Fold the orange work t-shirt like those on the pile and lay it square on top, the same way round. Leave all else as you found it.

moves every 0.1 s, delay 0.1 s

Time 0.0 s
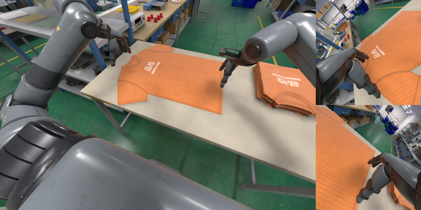C556 R577584348500600500537500593096t517487622i529606624m506607625r482607621e619558254 L457570366500600500462500407096t517513622i529394623m506393625r482393621e393575294 E522555

hold
E491498
E468493
E436486
E403479
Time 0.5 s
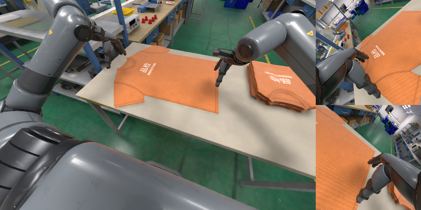C555 R569584352500600500531500595096t517487622i529606624m506607625r482607621e617559262 L447570362500600500469500405096t517513622i529394623m506393625r482393621e389575286 E518554

E377473
E362470
E361470
E373472
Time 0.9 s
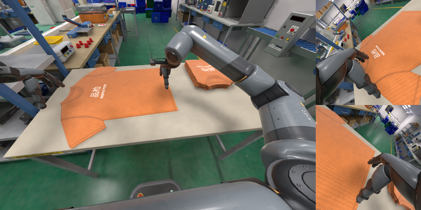C548 R499587369500600500479500598096t517487622i529606624m506607625r482607621e586561314 L389573316500600500521500402096t517513622i529394624m506393625r482393621e376577221 E488548

E397478
E432485
hold
hold
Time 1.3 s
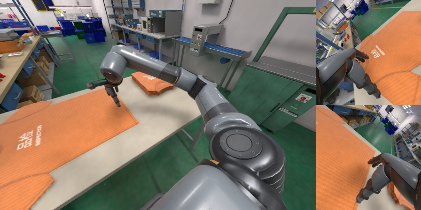C543 R441588355500600500440500580096t517487622i529606624m506607625r482607621e543563341 L363575262500600500559500419096t517513622i529394623m506393625r482393621e391579169 E464542

hold
hold
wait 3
R500498500 L500498500
R500494500e500494500 L500494500e500494500
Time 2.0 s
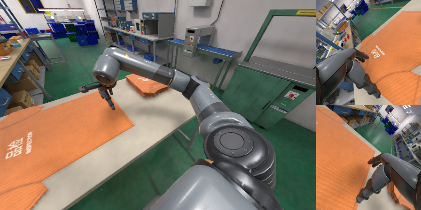C543 R438589353500600500438500579096t517487622i529606624m506607625r482607621e540563342 L362575258500600500562500421096t517513622i529394623m506393625r482393621e393579166 E462542

R500488500e500488500 L500488500e500488500
R500482500e500483500 L500482500e500483500
R501478500e500479500 L501478499e499479500
R500476500e500478500 L501476500e499478501
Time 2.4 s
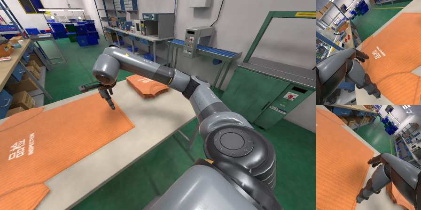C543 R438588353500600500438500579096t517487622i529606624m506607625r482607621e540563342 L362574258500600500562500421096t517513622i529394623m506393625r482393621e392579166 E462542

R500477500e499479500 L500477500e499478501
R500479499e500479500 L500479500e500479500
R500480499e500480500 L500480500e500480500
R500479500e500480500 L500480500e500480500
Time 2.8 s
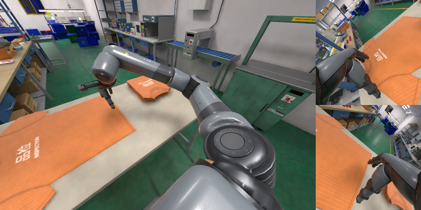C543 R438587353500600500438500579096t517487622i529606624m506607625r482607621e539562342 L362573258500600500562500421096t517513622i529394623m506393625r482393621e392578166 E462542

R500481500e500480500 L500481500e501481500
R500478500e500478500 L500478500e500479500
R501478500e500479500 L500478500e500478500
R501479500e500479500 L500479499e500479499
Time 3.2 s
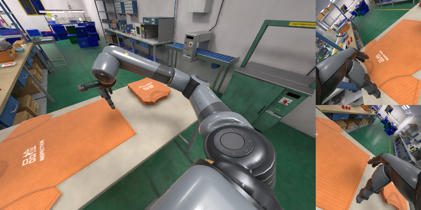C543 R438587353500600500438500579096t517487622i529606624m506607625r482607621e539562342 L362573258500600500562500421096t517513622i529394623m506393625r482393621e392578167 E462542

R500481500e500481500 L500481500e500481499
R500482500e500482500 L500482500e500482500
R500481500e500481500 L500481500e500482500
R500482500e500482500 L500482500e501482500
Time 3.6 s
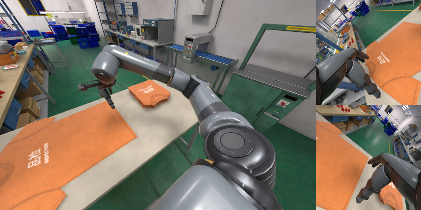C543 R438587353500600500438500579096t517487622i529606624m506607625r482607621e539562342 L362573258500600500562500421096t517513622i529394623m506393625r482393621e392578167 E462542

R500481500e500480500 L501481500e501480500
R500480500e500478500 L501480500e501479499
R500481500e501480500 L500482500e501480499
R500487500e501484500 L500487500e502484499
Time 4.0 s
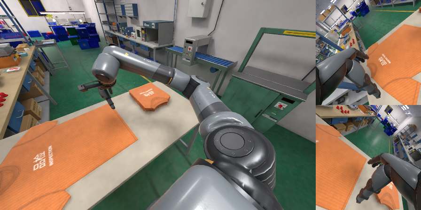C543 R438587353500600500438500579096t517487622i529606624m506607625r482607621e539562342 L362574258500600500562500421096t517513622i529394623m506393625r482393621e392579166 E462542

R500493500 L500492500
L500497500
hold
hold
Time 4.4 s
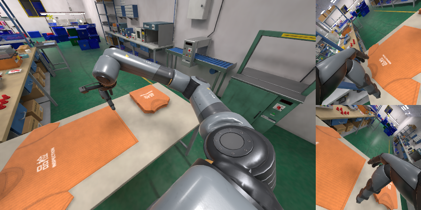C542 R438589353500600500438500579096t517487622i529606623m506607625r482607621e540563342 L362575258500600500562500421096t517513622i529394623m506393625r482393621e393579166 E462542

hold
hold
B504500500
B514500500
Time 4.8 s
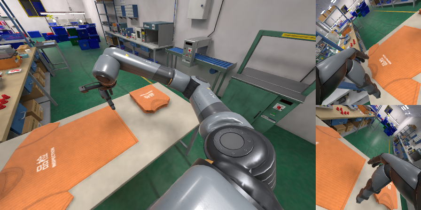C542 R438588353500600500438500579096t517487622i529606624m506607625r482607621e540563342 L362575258500600500562500421096t517513622i529394623m506393625r482393621e393579166 E462542

B529500500
B542500499
B551500499
B555500499
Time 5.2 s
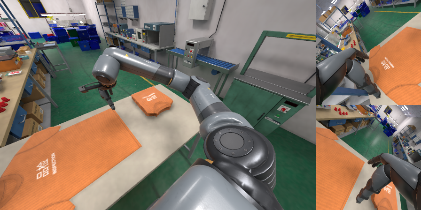C542 R438588353500600500438500579096t517487622i529606624m506607625r482607621e541563341 L362574258500600500562500421096t517513622i529394623m506393625r482393621e394579165 E462542

R500500500 B555500499
B549500499
B538500500
B524500500
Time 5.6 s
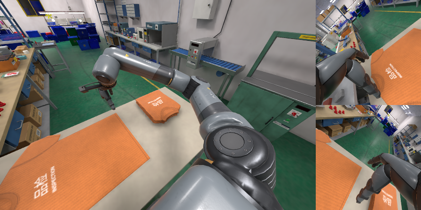C543 R438589353500600500438500579096t517487622i529606623m506607625r482607621e542563340 L362575257500600500562499421096t517513622i529394623m506393625r482393621e395579164 E462542

hold
hold
hold
hold
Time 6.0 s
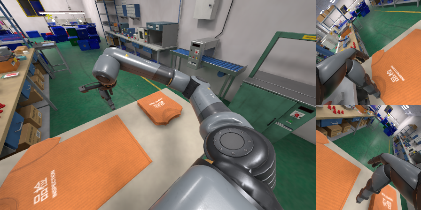C542 R438588353500600500438500579096t517487622i529606623m506607625r482607621e539563342 L362575258500600500562500421096t517513622i529394623m506393625r482393621e392579166 E462542

hold
hold
hold
hold
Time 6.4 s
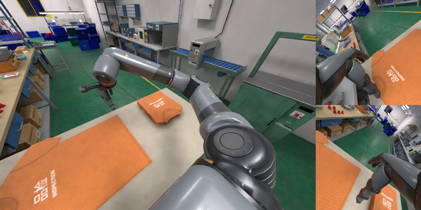C543 R438589353500600500438500579096t517487622i529606623m506607625r482607621e540563342 L362575257500600500562500421096t517513622i529394623m506393625r482393621e393579166 E462542

hold
hold
hold
R498501499499500501500
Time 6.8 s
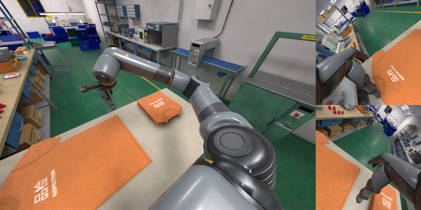C542 R438588353500600500438500579096t517487622i529606623m506607625r482607621e540563342 L362574258500600500562500421096t517513622i529394623m506393625r482393621e392579166 E462542

R496502494496501503500
R492503488491501506500e500503500
R488504482487502509500e498503499
R483504477482504511500e499506499
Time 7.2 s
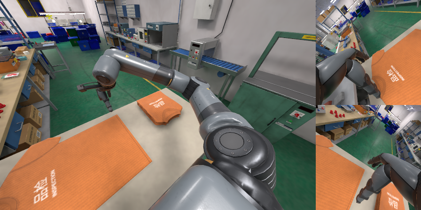C542 R435589349494599491439503579096t517487622i529606623m506607625r482607621e539564342 L362574258500600500562500421096t517513622i529394623m506393625r482393621e392579166 E462542

R479503471477505513500e499508499
R478501468472507515500e499512498
R476495465466510517500e498514497
R474488465460513518500e499514497
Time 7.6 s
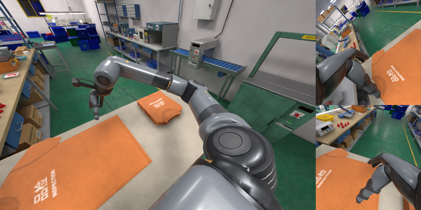C543 R425590334472586457444522580096t517487622i529606623m506607625r482607621e539568341 L362575258500600500562500421096t517513622i529394623m506393625r482393621e393579166 E462542

R474481469455515517500e500514497
R474474476449518516500e500516496
R474468486443521514500e499520494
R476465500439523512500e499519494
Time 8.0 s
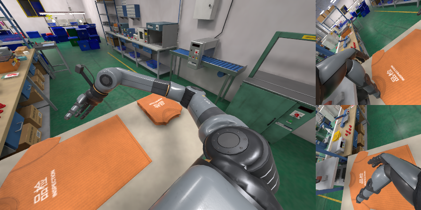C543 R412578321442531425453562563096t517487622i529606623m506607625r482607621e538573340 L362574258500600500562500421096t517513622i529394623m506393625r482393621e393579166 E462542

R479466516434525510500e500520493
R482472533428526508500e500522492
R486482549425526506500e500522491
R491497563423527504500e500522490
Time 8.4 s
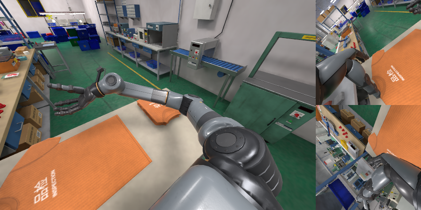C543 R402562332418457461455589497096t517487622i529606623m506607625r482607621e537582337 L362575258500600500562500421096t517513622i529394623m506393625r482393621e393579166 E462542

R497515572421527503500e500521490
R503536575420527502500
R509556572421527502500
R515574565420528502500
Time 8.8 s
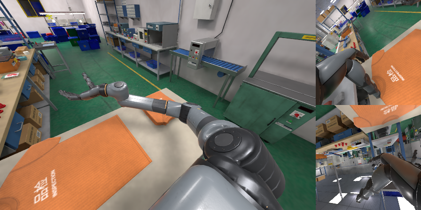C543 R402572366422464551437540433096t517487622i529606623m506607625r482607621e537590333 L362575258500600500562500421096t517513622i529394623m506393625r482393621e393579166 E462542

R520587553422530502500
R523590537427531502500
R522584520432531502500
R520571508440532500500e494506495
